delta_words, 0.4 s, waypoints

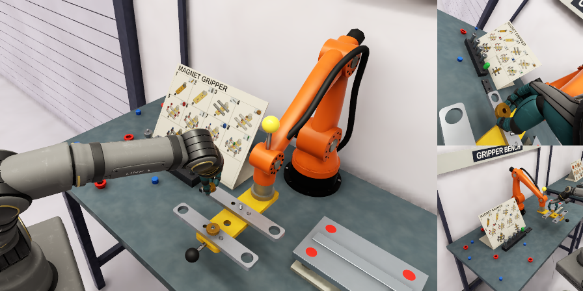R -11 563 600, 0 100 1, 32 -1 95, 21, tips 13 21 104, 19 55 106, 4 53 105. Base. Camera 782, 1 60 80, 100 -1 0

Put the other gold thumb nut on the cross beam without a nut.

R right 68 down 16 near 10 ccw 14 close 15t502513497i498489497m499498499 B500500500
